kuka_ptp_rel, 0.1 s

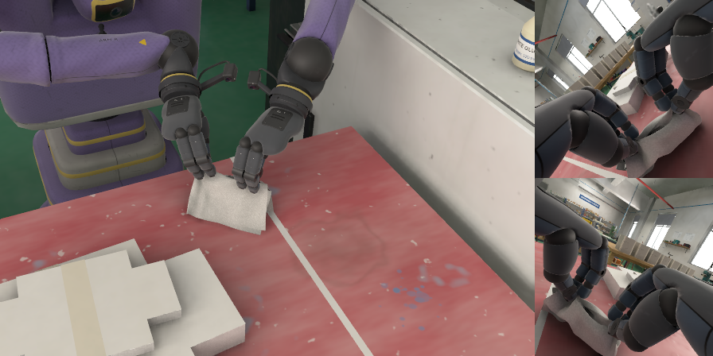R joints 91 -1 -95 84 17 -98 121, 625 43 871, 50 7 -86, 76 -51 40, 0, tips 18 26 105, 26 38 105, 7 38 105. L joints 108 32 -113 79 123 -16 -25, 676 95 870, 19 -28 -94, -60 72 -34, 0, tips 17 -30 106, 26 -43 106, 7 -43 106. Torso joints 226. Camera 1275 -193 1451, -67 36 -65, 44 90 4

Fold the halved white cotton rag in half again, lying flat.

R: PTP_REL {A1 -0.06, A2 1.04, A3 0.79, A4 1.53, A5 1.06, A6 0.93, A7 -0.99}
L: PTP_REL {A1 1.90, A2 -0.10, A3 -2.34, A4 1.20, A5 -0.66, A6 -0.22, A7 2.23}
